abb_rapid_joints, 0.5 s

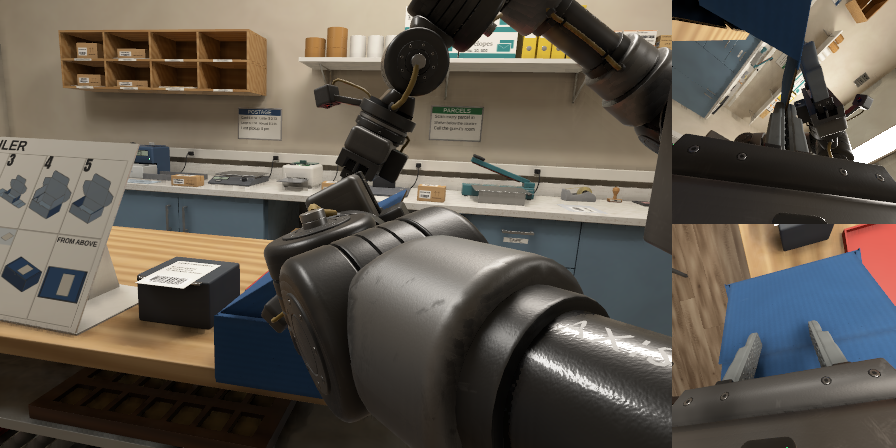R joints 126 -6 -119 96 -59 9 11, 562 12 186, 41 0 -91, 0 -100 0, 60. L joints 65 52 -77 109 -10 34 10, 499 94 205, -1 -100 0, 50 0 87, 2. Torso joints 751. Base. Camera 446 566 298, 20 -96 -20, -98 -21 4
T_ROB_R: MoveAbsJ [125.8,-5.9,-118.8,96.2,-59.1,8.7,11.4], vmax, fine, tool0;
T_ROB_R: g_MoveTo 60.1;
T_ROB_L: MoveAbsJ [64.9,52.3,-76.7,109.4,-9.8,33.6,10.2], vmax, fine, tool0;
T_ROB_L: g_MoveTo 1.8;
Set_torso [750.8];
Set_base [0.0,0.0,0.0];

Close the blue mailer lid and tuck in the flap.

T_ROB_L: MoveAbsJ [64.4,52.4,-79.1,109.3,-8.1,33.8,-10.7], vmax, fine, tool0;
T_ROB_L: g_MoveTo 0.2;
